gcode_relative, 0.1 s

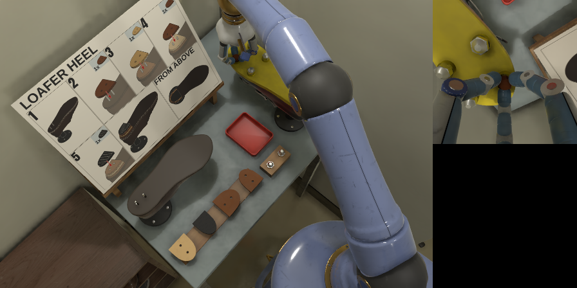R 618 -227 155, -1 0 -100, 90 44 -1, 12, tips 0 -14 146, 12 7 146, -13 7 146. Base. Camera 206 227 1008, 30 -26 -92, -74 -68 -5

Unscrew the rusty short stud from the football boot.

G91 G1 X-0.1 Y0.0 Z0.9 A0.5 B0.1 C8.6 S0.0
